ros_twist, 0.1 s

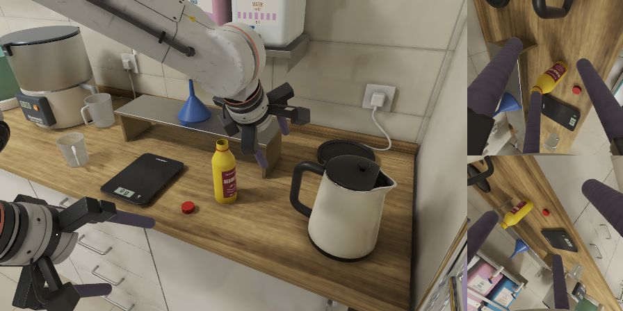R 443 214 232, 10 64 -76, 23 -76 -61, 116. L 566 523 265, 3 53 -85, 29 -81 -50, 79. Camera 760 21 599, -39 73 -56, 89 45 -4

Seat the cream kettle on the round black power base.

right_twist: {linear: {x: -0.053, y: 0.050, z: -0.065}, angular: {x: 0.44, y: -0.14, z: 0.07}}
right_gripper: {position: 0.116}
left_twist: {linear: {x: 0.044, y: -0.005, z: -0.068}, angular: {x: 0.33, y: -0.06, z: 0.13}}
left_gripper: {position: 0.069}
